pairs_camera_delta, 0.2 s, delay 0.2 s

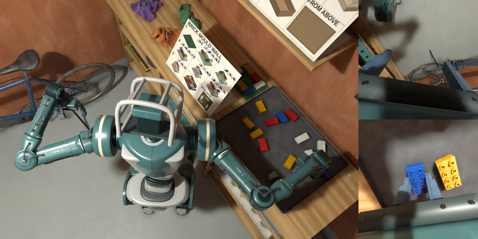R 576 245 1314, 1 41 91, -64 -70 32, 31. L -518 -32 1342, 0 42 91, -100 -3 2, 110. Base. Camera 1320, 0 -42 -91

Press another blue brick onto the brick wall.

R: position x=-3 y=-20 z=-24 rotation rx=+0.0 ry=-0.4 rz=-0.9 grip=-8
